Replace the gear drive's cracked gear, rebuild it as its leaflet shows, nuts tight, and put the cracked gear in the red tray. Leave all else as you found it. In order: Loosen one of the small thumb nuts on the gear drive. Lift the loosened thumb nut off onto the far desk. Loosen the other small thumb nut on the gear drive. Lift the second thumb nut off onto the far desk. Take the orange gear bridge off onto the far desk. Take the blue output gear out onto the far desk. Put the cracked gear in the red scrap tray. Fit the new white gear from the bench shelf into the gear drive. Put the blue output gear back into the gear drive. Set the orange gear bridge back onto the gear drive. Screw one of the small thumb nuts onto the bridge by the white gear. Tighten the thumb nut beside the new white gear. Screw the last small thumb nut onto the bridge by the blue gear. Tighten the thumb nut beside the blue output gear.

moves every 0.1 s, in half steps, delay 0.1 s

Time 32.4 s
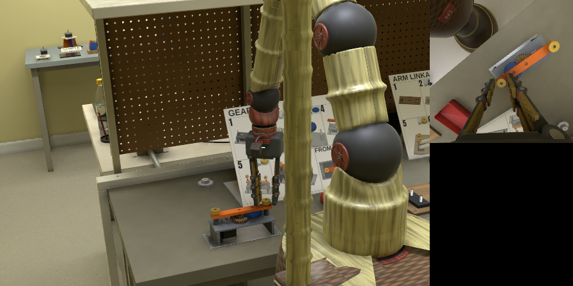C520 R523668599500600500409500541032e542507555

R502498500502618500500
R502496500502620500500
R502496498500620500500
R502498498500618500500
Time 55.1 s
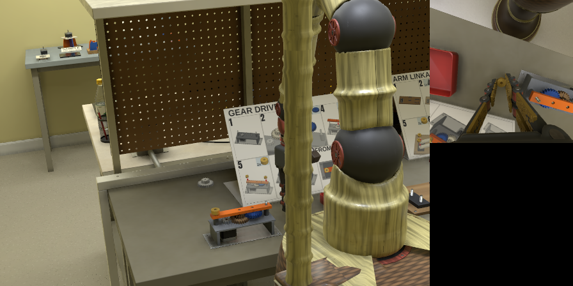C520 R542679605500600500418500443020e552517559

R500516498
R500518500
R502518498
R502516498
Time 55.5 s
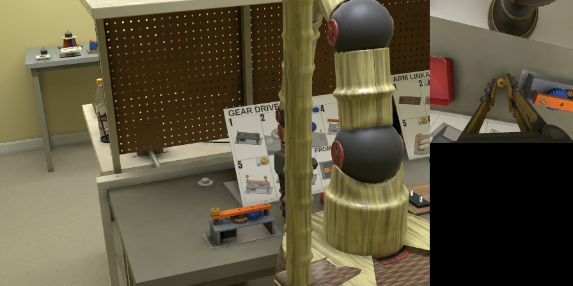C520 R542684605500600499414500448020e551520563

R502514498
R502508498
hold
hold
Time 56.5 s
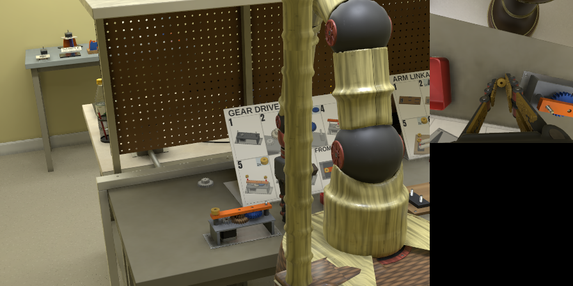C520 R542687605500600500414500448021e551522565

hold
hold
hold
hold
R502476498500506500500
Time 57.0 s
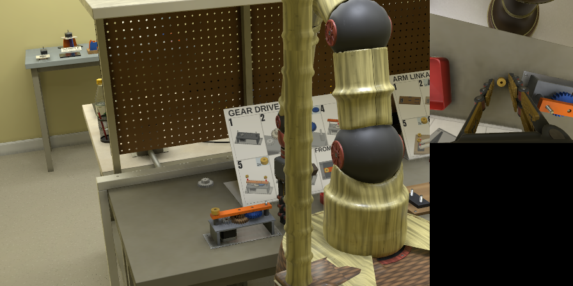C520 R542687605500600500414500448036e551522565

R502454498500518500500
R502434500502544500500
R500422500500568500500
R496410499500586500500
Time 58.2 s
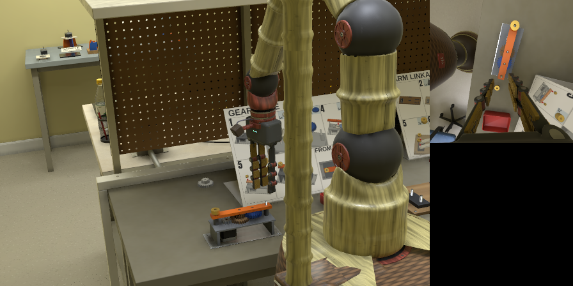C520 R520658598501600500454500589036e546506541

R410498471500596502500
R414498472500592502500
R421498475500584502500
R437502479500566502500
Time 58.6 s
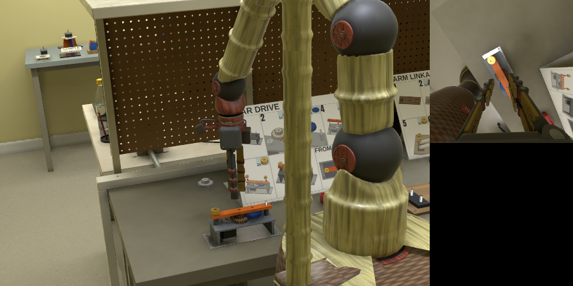C520 R500658592501600500524500597036e537507540

R454506484500548502500
R474512490500530502500
R491518495
R500514500500504502500
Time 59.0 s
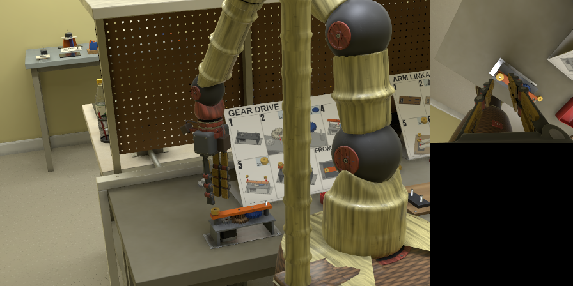C520 R489660589501600500559499581036e531509540

hold
hold
hold
R502498498
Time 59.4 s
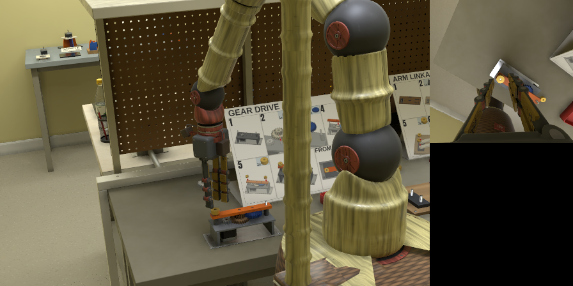C520 R489662589500600500560500580036e530510541

hold
hold
hold
hold
R502510500
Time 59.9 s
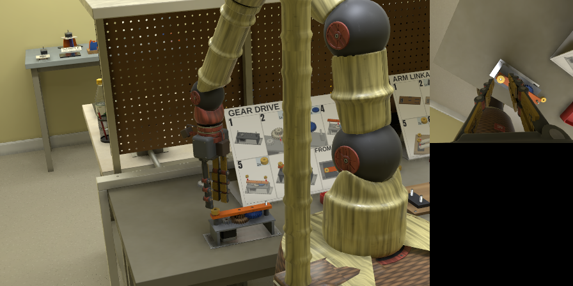C520 R489662589500600500560500580036e530510541

R502522498500498502500
R502526498
R502522498500500500477
R504512499
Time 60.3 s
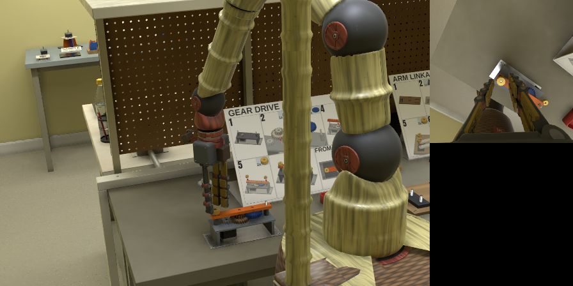C520 R488666589500600500559500581036e529512543

R504504497
hold
hold
hold
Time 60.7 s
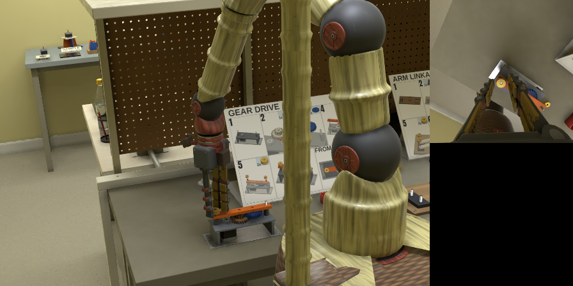C520 R488669589500600500560500580033e528514544

hold
hold
hold
hold
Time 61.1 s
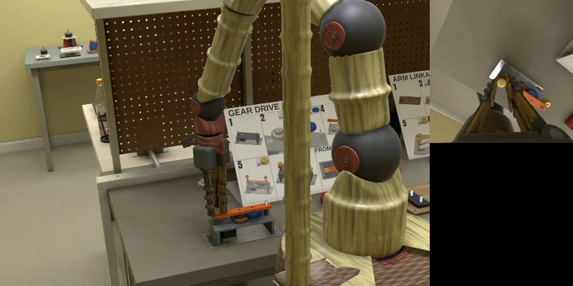C520 R488668588500600500560500580021e527514544

R504496501500450500490
R504496501500400500500
R504496501498382502500
R502496502498380502500
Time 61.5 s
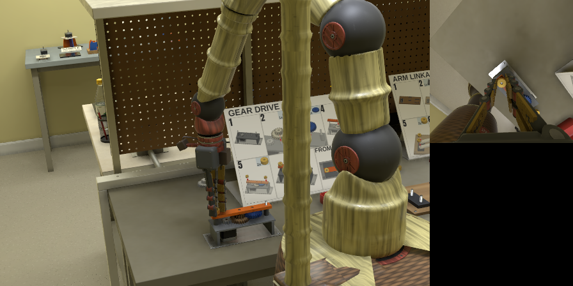C520 R488668588500600500527500596020e527514544

R502496502500380500500
R502496502500380500500
R502496502500380500500
R502496502498380500500
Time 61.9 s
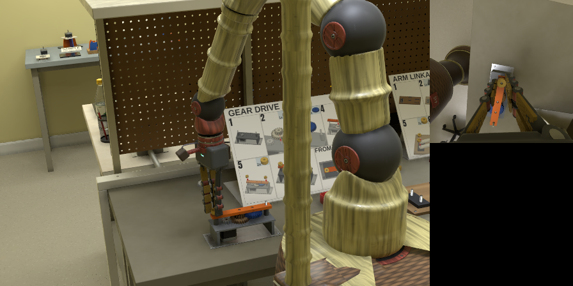C520 R488668589500600500442500582020e528514544

R502496500498380500500
R502496500498380502500
R502496500498380502500
R502496500500380500500
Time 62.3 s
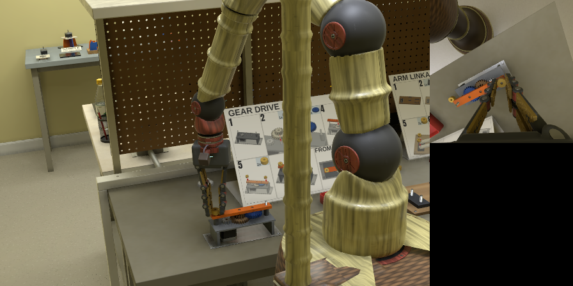C520 R488668589500600500400500505020e528514544

R502496500500382502500
R504496499498382502500
R504496499498380500500
R504496499498380500500
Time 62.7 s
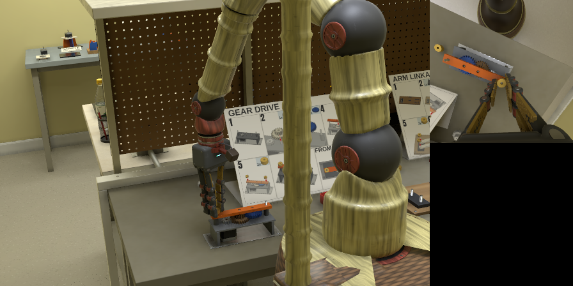C520 R488668589500600500434500425020e528514544

R504496499498382500500
R504496499498382500500
R504496499498382500500
R504496499498382500500
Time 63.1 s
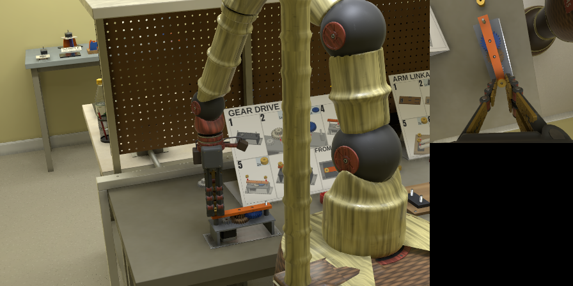C520 R488668589500600500517500401020e528514544

R504496499500380500500
R504496499500380500500
R504496499498382500500
R506496499498382500512
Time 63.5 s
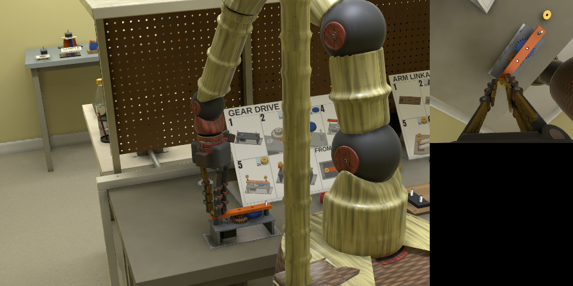C520 R488668589500600500588500452020e528514544

R506496499500382500500
R506496499500388502500
R504496501500430502500
R504496499500476500500
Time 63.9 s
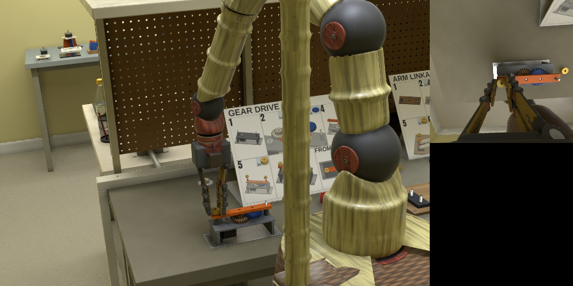C520 R488668589500600500593500537023e528513544

hold
hold
hold
hold
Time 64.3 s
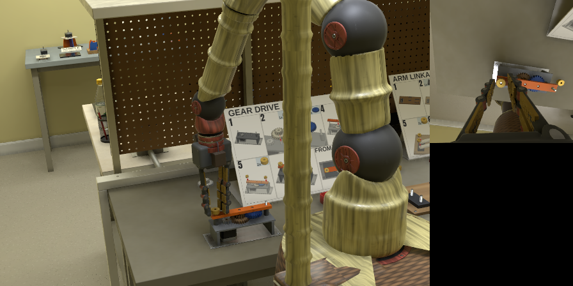C520 R488668589500600500589500546032e528514544

hold
R502498500500550500500
R502498500500600500500
R504496499502618500500
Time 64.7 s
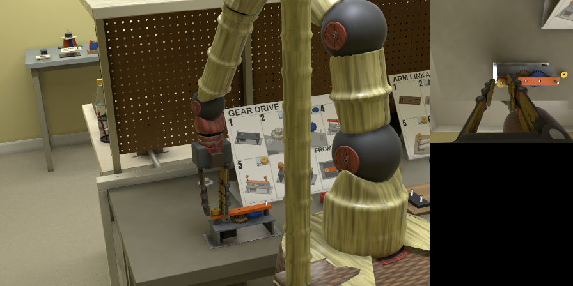C520 R488668589500600500598500522032e528514544

R504496499502618500500
R502496498500618500500
R502496500500618500500
R502498500502618498500
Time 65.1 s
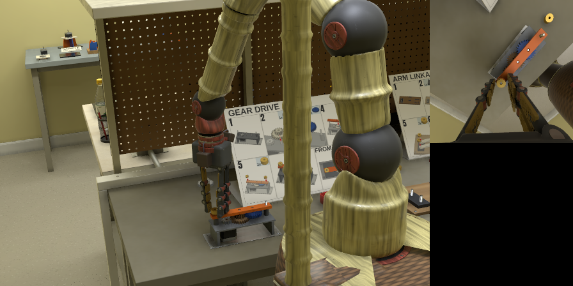C520 R488668589500600500578500438032e528514544

R502498500502618498500e491502508
R502496500500620500500
R502496500500620500500
R504498497502618500500
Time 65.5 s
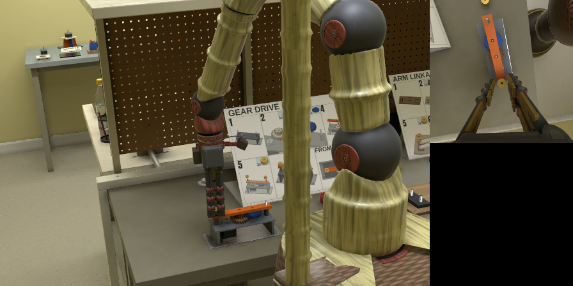C520 R488668589500600500500500400032e528513544

R504498499502618500500
R504496499500618500500
R502496500500618500500
R502496500502620500500
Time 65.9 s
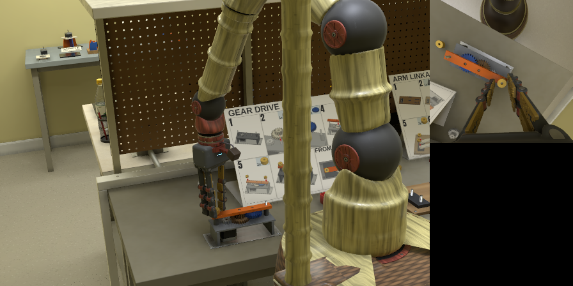C520 R489668589500600500422500437032e528513544

R502498498502620500500
R502496498500618500500
R502496500500618500500
R504496499500618500500
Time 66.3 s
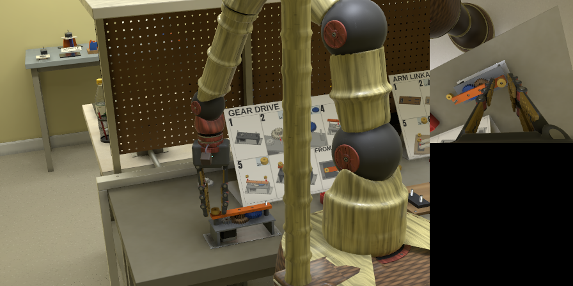C520 R488668589500600500402500522032e528513544

R504498497500618500500
R502498498502618500500
R502496500502618500500
R502496500500620500500
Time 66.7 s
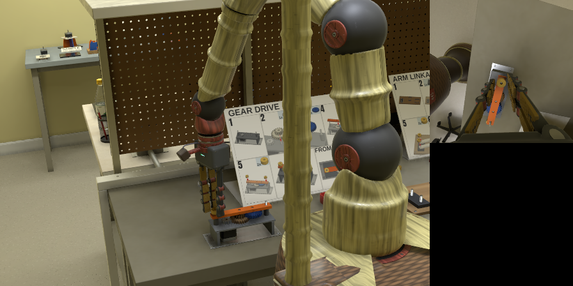C520 R488668589500600500456500590032e528513544

R504496499500620500481
R502496500502618500500
R502496500502610500500
R502498498500568500500
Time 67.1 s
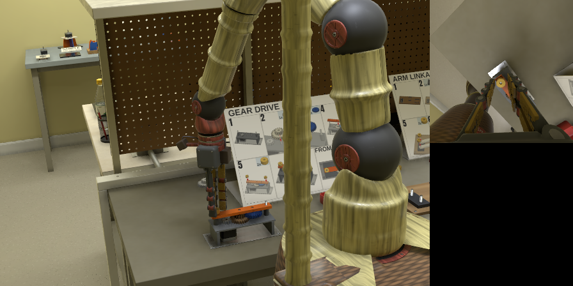C520 R488668589500600500542500591032e528513544

R502498498500516500500
R502496500500454500500
R502496500500406500500
R504496501500384500500
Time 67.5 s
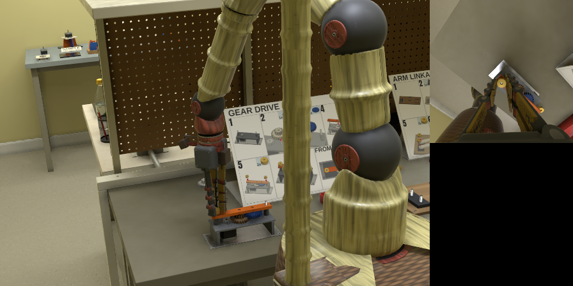C520 R488668589500600500538500593021e528514544

R504496501498380502500
R504496501498380502500
R504496501500380500490
R502496502500380500500
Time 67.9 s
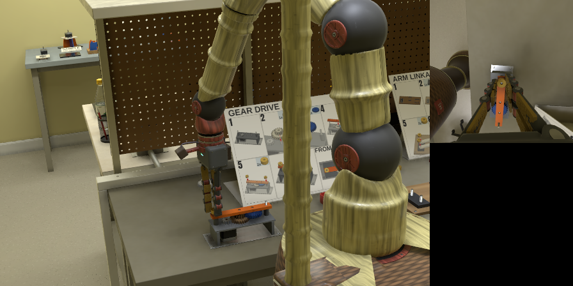C520 R488668589500600500452500588020e528514544

R502496502500380500500
R502496502498380500500
R502496502498380500500
R502496500500380502500
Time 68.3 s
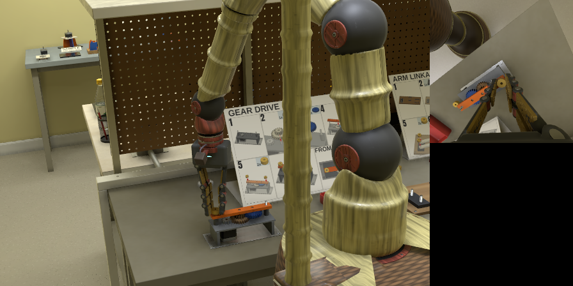C520 R488668589500600500401500517020e528514544

R502496500500380502500
R502494500498380500500
R502494500498380500500
R502494500498382502500
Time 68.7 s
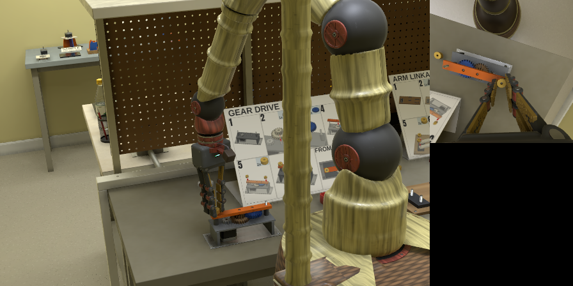C520 R488668589501600500426500433020e528514544

R504494499498382502500
R504494499498382502500
R504494499498380500500
R504494499498380500500
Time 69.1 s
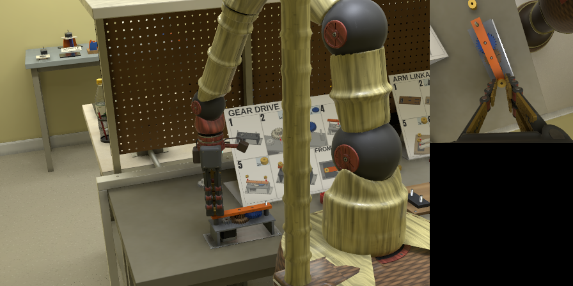C520 R488668589500600500506500400020e528513544

R504494499498382500500
R504494499500382500500
R504494499500382500500
R504494499500382500500
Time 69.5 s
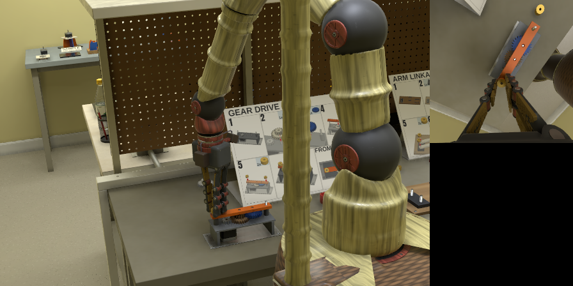C520 R488668589500600500582500442020e528513544

R504494499498380500512
R504494499498380500500
R504494499500390500500
R504494499500432500500
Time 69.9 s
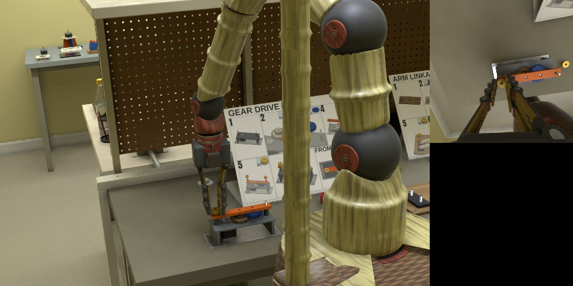C520 R488668589500600500596500527020e528514544

R504494501500476500500
R504498499500496502500
hold
R502498498500500500500
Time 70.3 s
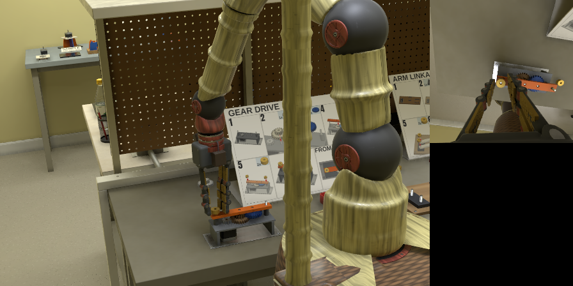C520 R489668589500600500589500546032e528513544

R502496500
hold
hold
R502496500500550500500
R502496500500600500500
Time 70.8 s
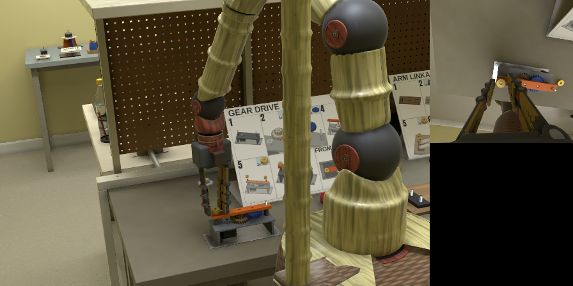C520 R489668589500600500589500546032e528513544

R502496500502618500500
R504498497502618500500
R504498497502618500500
R502496500500620500500
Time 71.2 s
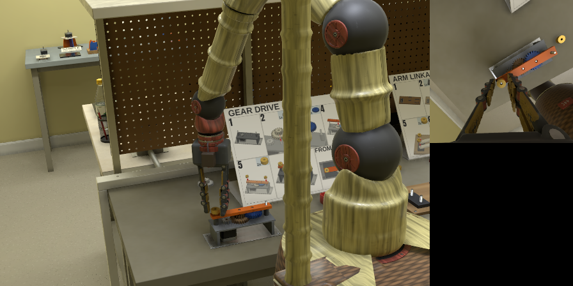C520 R488668589500600500595500468032e528513544

R502496500500620500500
R502498500500618498500
R502498498500618498500
R502496500502618500500
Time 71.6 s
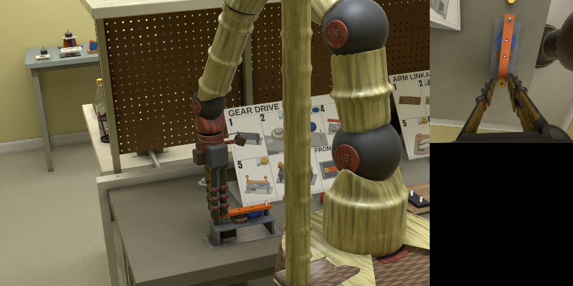C520 R489668589500600500533500406032e528514544

R504496499502618500500
R504496497500618500500
R502496500500620500500
R502496500502620500500
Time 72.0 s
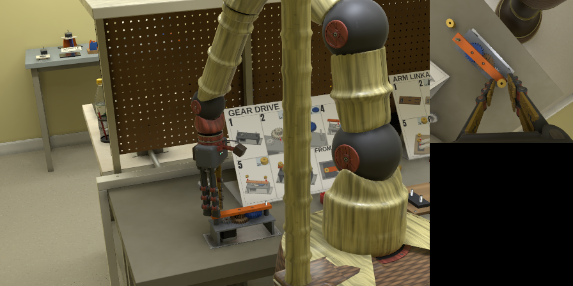C520 R489668589500600500448500415032e528513544

R502498500502618500500
R504498497500618500500
R504496499500618500500
R502496500500618500500
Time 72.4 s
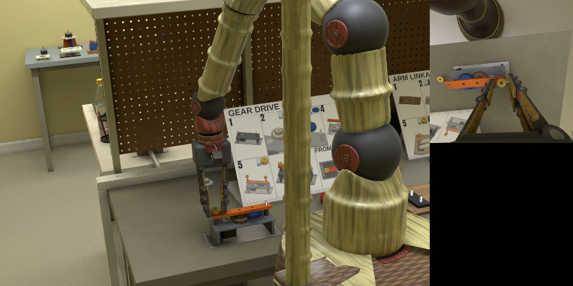C520 R488668589500600500401500488032e528514544

R502496500500618500500
R504498497500618500500
R502498498502620498500
R502496500502620498500
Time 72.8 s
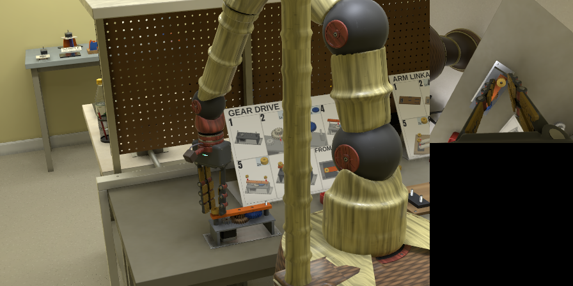C520 R489668589500600500429500570032e528514544

R502496500502618500500
R504496499502618500481
R504498497500618500500
R502496498502610500500
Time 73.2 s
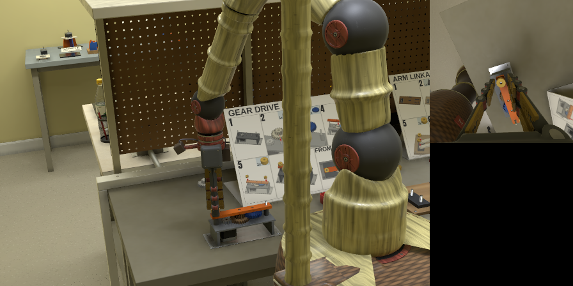C520 R489668589500600500510500599032e528514544

R502496500502570500500
R502496500500516500500
R502498500500454500500
R504498499500406502500
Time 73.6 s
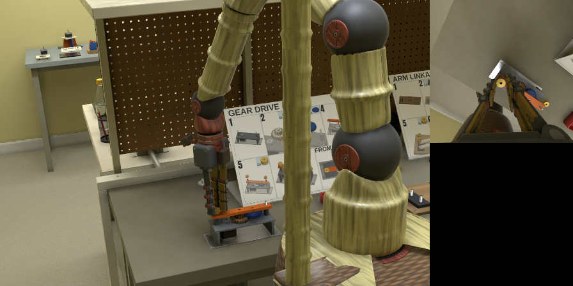C520 R488668589500600500558500582022e528514543

R504498499498384502500
R504498499498380500500
R504498499500380500490
R504498499498380500500
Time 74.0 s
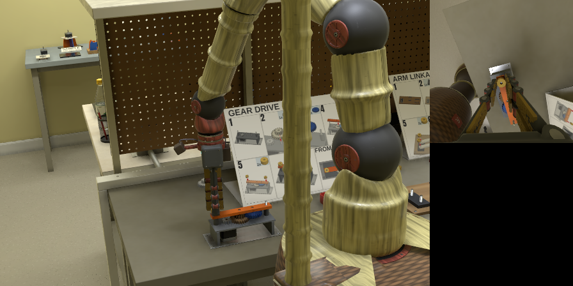C520 R488668589500600500483500599020e528514543

R504498499498380500500
R504498499498380500500
R504498499498380500500
R504498499498382500500
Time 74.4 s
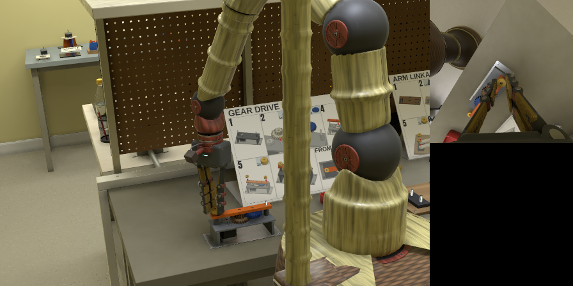C520 R488668589500600500412500548020e528514543

R504496499500382500500
R504496499500380502500
R504496499498380502500
R504496499498382500500
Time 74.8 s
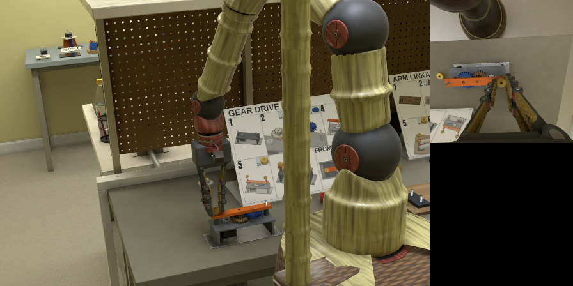C520 R488668589500600500408500461020e528513543

R504496499500382500500
R504496499500380500500
R504496499498380500500
R504496499498382500500
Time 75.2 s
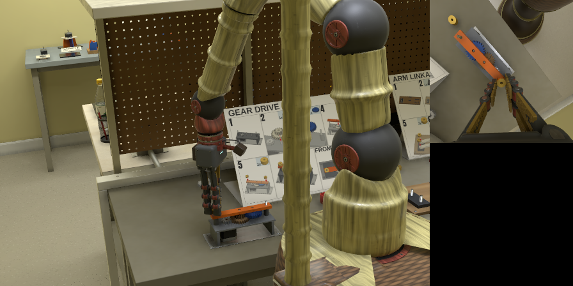C520 R488668589500600500473500404020e528513543

R504496499498382500500
R504496499500380500500
R504496501500380500500
R504496501498380500500
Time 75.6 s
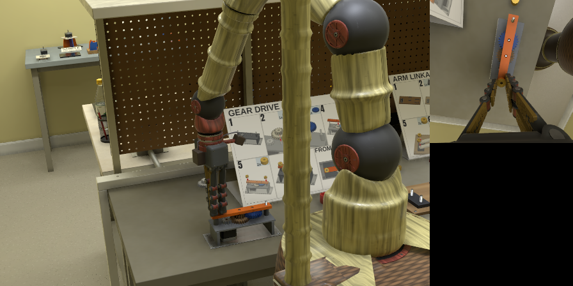C520 R488668589500600500558500419020e528513543

R504496501498382500500
R504496501500382500512
R504496501500380500500
R504496501500388502500
